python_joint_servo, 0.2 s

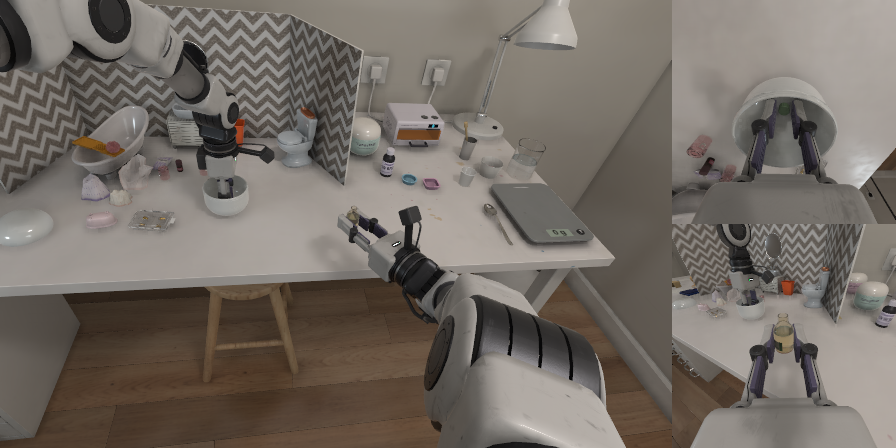R joints 76 -18 32 110 -64 38, 694 160 871, 26 97 -4, 97 -26 0, 22. L joints 96 21 53 -3 -43 113, 651 459 780, 0 0 -100, -74 -67 0, 20. Torso joints 692. Camera 230 -96 1326, 64 40 -66, 60 -80 10
right.servo_j([1.321, -0.305, 0.562, 1.926, -1.116, 0.670])
right.gripper.move(0.022)
left.servo_j([1.674, 0.363, 0.918, -0.049, -0.742, 1.977])
left.gripper.move(0.020)
torso.move(0.692)

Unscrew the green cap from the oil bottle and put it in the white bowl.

right.gripper.move(0.000)
left.servo_j([1.672, 0.362, 0.913, -0.048, -0.745, 1.976])
left.gripper.move(0.028)
